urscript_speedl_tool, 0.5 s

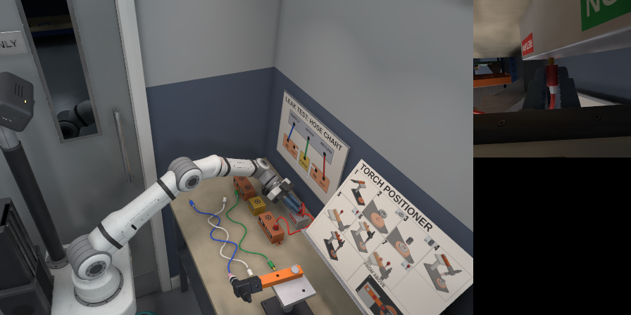R 285 1060 1026, 70 40 -59, 64 1 77, 14. Camera 1975, 2 62 78, 100 -4 0

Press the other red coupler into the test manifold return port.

speedl(in_tool([0.024, -0.001, 0.010, 0.00, 0.00, 0.00]), a=5)
rq_move(255)
